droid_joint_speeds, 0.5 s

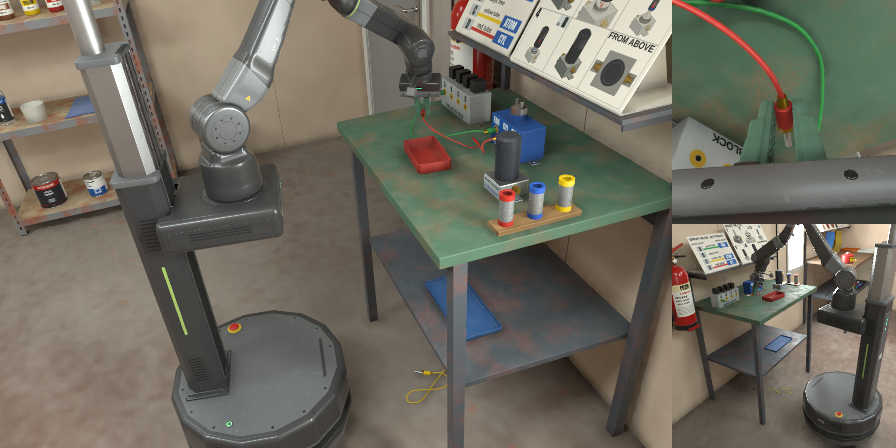R joints -23 47 77 20 43 -57, 608 224 933, 13 31 -94, -92 39 0, 14. Torso joints 495. Base. Camera 249 -1279 1570, 4 84 -54, 99 -12 -11

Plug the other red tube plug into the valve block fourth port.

[-0.10, 0.03, 0.03, -0.33, -0.24, 1.01, 1.00, 0.000, 0.000, 0.000, 0.000]
